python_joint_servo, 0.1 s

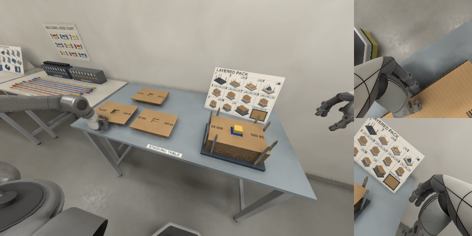R joints 57 102 -51 128 70 -58 59, 581 -433 264, 8 1 -100, 99 -8 8, 56, tips 13 15 134, 26 87 135, 7 87 135, -11 43 71. L joints 57 99 -87 90 -75 41 1, 555 596 41, 81 2 -58, 58 1 82, 10, tips 16 -33 134, 26 -59 136, 6 -59 136, -11 -44 71. Torso joints 698. Base. Head 14 41. Camera 135 21 555, 73 19 -66, 25 -97 0
right.servo_j([0.994, 1.781, -0.886, 2.228, 1.226, -1.016, 1.022])
right.gripper.move(0.056)
right.move_thumb(0.013, 0.015, 0.134)
right.move_index(0.026, 0.087, 0.135)
right.move_middle(0.007, 0.087, 0.135)
right.move_ring(-0.011, 0.043, 0.071)
left.servo_j([0.998, 1.725, -1.526, 1.565, -1.314, 0.717, 0.010])
left.gripper.move(0.010)
left.move_thumb(0.016, -0.033, 0.134)
left.move_index(0.026, -0.059, 0.136)
left.move_middle(0.006, -0.059, 0.136)
left.move_ring(-0.011, -0.044, 0.071)
torso.move(0.698)
base.move(0.000, 0.000, 0.000)
head.move(0.250, 0.721)

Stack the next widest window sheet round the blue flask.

right.move_index(0.026, 0.087, 0.136)
right.move_middle(0.007, 0.086, 0.135)
right.move_ring(-0.011, 0.043, 0.070)
left.gripper.move(0.000)
left.move_thumb(0.017, -0.041, 0.133)
left.move_index(0.025, -0.056, 0.135)
left.move_middle(0.006, -0.057, 0.134)
left.move_ring(-0.011, -0.044, 0.070)
head.move(0.248, 0.722)
